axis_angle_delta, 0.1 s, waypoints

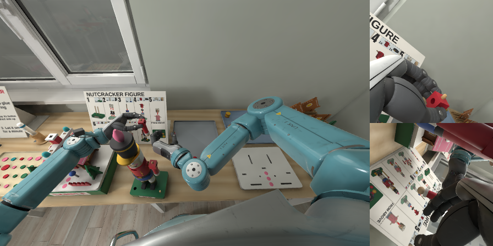R 420 -32 220, 92 -25 -30, 28 96 7, 32, tips 15 23 124, 24 70 125, 6 71 125. L 477 56 260, -31 -95 0, -95 31 -2, 17, tips 15 -30 124, 24 -62 125, 7 -62 126. Base. Head -16 48. Camera 111 -22 625, 64 -18 -74, -28 -96 0

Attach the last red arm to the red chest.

right position: -0.2 -1.7 0.7; rotation: 0.56 0.83 0.04 18.8; gripper: 3.2; thumb: 0.0 0.0 0.0; index: 0.0 -0.1 0.0; middle: 0.0 0.0 0.0
left position: -4.6 4.3 2.6; rotation: -0.10 -0.99 -0.14 5.1; gripper: 0.2; thumb: 0.1 -1.4 -0.4; index: -0.1 0.7 -0.2; middle: -0.1 0.8 -0.3
base: 0.0 -0.1 0.0
head: 0.7 -0.4
